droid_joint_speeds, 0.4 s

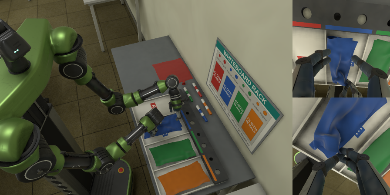R joints -46 22 78 32 -107 74, 416 184 47, 16 1 -99, 92 -37 15, 0, tips 0 0 144, 12 4 147, -12 0 145. L joints 17 15 97 41 -103 108, 554 295 101, 0 0 -100, 38 -92 0, 51, tips 0 35 145, 12 -34 147, -12 -33 146. Torso joints 609. Base. Camera 512 -461 1227, -10 61 -78, 99 10 -6

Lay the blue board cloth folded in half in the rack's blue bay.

[-0.05, -0.09, 0.10, 0.01, 0.24, 0.60, 1.00, 0.000, 0.000, 0.000, 0.000, 0.000, 0.000, 0.000, 0.000, 0.000, 0.00, 0.00, 0.00, 0.00, 0.00, 0.00, 0.59, 0.000, 0.000, 0.000, 0.000, 0.000, 0.000, 0.000, 0.000, 0.000, 0.000, 0.000, 0.000, 0.000]
